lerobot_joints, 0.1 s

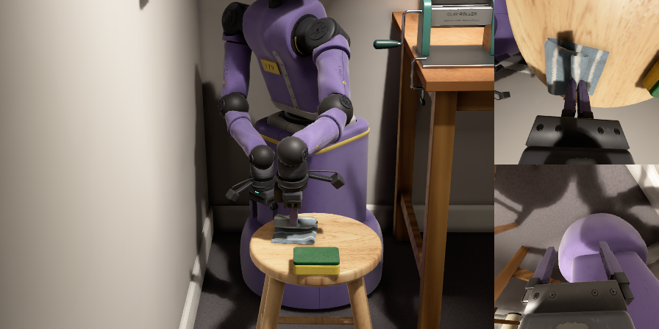R joints 41 -6 -76 66 18 -78 71, 272 86 331, -1 0 -100, 0 -100 0, 68. L joints 65 44 -22 50 51 -100 119, 440 373 493, -14 -12 -98, 73 66 -18, 3. Torso joints 25. Camera 1545 1502 1302, -60 -70 -39, -75 66 -3
{"right_j1.pos": 41.2, "right_j2.pos": -6.0, "right_j3.pos": -76.0, "right_j4.pos": 66.4, "right_j5.pos": 18.4, "right_j6.pos": -77.9, "right_j7.pos": 71.4, "right_grip.pos": 100, "left_j1.pos": 64.9, "left_j2.pos": 43.7, "left_j3.pos": -21.8, "left_j4.pos": 50.0, "left_j5.pos": 50.8, "left_j6.pos": -99.6, "left_j7.pos": 118.8, "left_grip.pos": 4, "t1.pos": 24.8}

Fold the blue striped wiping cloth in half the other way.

{"right_j1.pos": 41.2, "right_j2.pos": -6.0, "right_j3.pos": -76.0, "right_j4.pos": 66.4, "right_j5.pos": 18.4, "right_j6.pos": -77.9, "right_j7.pos": 71.4, "right_grip.pos": 100, "left_j1.pos": 66.7, "left_j2.pos": 43.1, "left_j3.pos": -22.5, "left_j4.pos": 46.5, "left_j5.pos": 50.0, "left_j6.pos": -98.6, "left_j7.pos": 117.0, "left_grip.pos": 0, "t1.pos": 24.8}
